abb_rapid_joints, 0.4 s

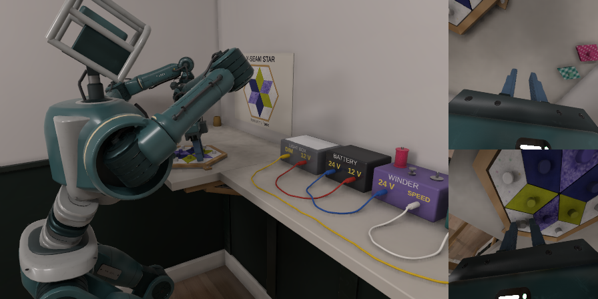R joints 123 -2 -104 101 -67 77 -52, 339 71 31, 15 -9 -98, 52 85 0, 26. L joints 111 66 -90 92 -80 109 -138, 443 390 107, 0 0 -100, -24 97 0, 26. Torso joints 244. Base. Camera -94 -894 373, 46 84 -29, 87 -49 -3
T_ROB_R: MoveAbsJ [122.9,-2.2,-103.8,101.2,-67.1,77.3,-52.0], vmax, fine, tool0;
T_ROB_R: g_MoveTo 25.5;
T_ROB_L: MoveAbsJ [111.4,65.9,-89.7,91.8,-80.1,109.4,-138.2], vmax, fine, tool0;
T_ROB_L: g_MoveTo 26.4;
Set_torso [243.9];
Set_base [0.0,0.0,0.0];

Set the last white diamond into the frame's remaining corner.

T_ROB_R: MoveAbsJ [124.2,-1.4,-102.0,100.4,-65.5,79.4,-53.2], vmax, fine, tool0;
T_ROB_R: g_MoveTo 25.9;
Set_base [-0.2,-0.1,0.0];
